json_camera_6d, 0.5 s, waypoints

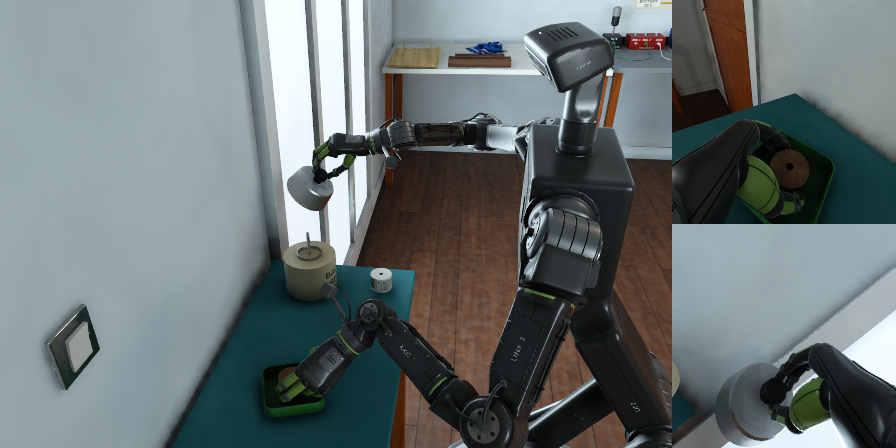R -33 -139 1517, -58 60 55, -81 -42 -40, 24, tips 15 26 124, 24 68 126, 6 62 124, -10 43 56, -22 42 51. L -87 316 1172, -52 51 68, 51 -45 73, 56, tips 15 -9 125, 24 -80 126, 6 -80 126, -10 -43 56, -22 -42 51. Base. Camera 886, -5 -87 -49
{"right": {"position": [-0.033, -0.139, 1.517], "rotation": [0.006, 0.676, -0.737, -0.814, -0.424, -0.396], "gripper": 0.024, "thumb": [0.015, 0.026, 0.124], "index": [0.024, 0.068, 0.126], "middle": [0.006, 0.062, 0.124], "ring": [-0.010, 0.043, 0.056], "little": [-0.022, 0.042, 0.051]}, "left": {"position": [-0.087, 0.316, 1.172], "rotation": [-0.682, -0.731, 0.027, 0.510, -0.449, 0.734], "gripper": 0.056, "thumb": [0.015, -0.009, 0.125], "index": [0.024, -0.080, 0.126], "middle": [0.006, -0.080, 0.126], "ring": [-0.010, -0.043, 0.056], "little": [-0.022, -0.042, 0.051]}, "base": [0.000, 0.000, 0.000]}

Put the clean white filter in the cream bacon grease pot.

{"right": {"position": [-0.033, -0.140, 1.516], "rotation": [0.007, 0.668, -0.744, -0.814, -0.428, -0.392], "gripper": 0.010, "thumb": [0.019, 0.046, 0.120], "index": [0.021, 0.050, 0.120], "middle": [0.006, 0.060, 0.123], "ring": [-0.010, 0.042, 0.056], "little": [-0.022, 0.042, 0.051]}, "left": {"position": [-0.084, 0.303, 1.163], "rotation": [-0.682, -0.731, 0.027, 0.510, -0.449, 0.734], "gripper": 0.068, "thumb": [0.015, -0.004, 0.125], "index": [0.024, -0.089, 0.126], "middle": [0.006, -0.088, 0.126], "ring": [-0.010, -0.041, 0.063], "little": [-0.021, -0.040, 0.056]}, "base": [0.000, 0.000, 0.000]}
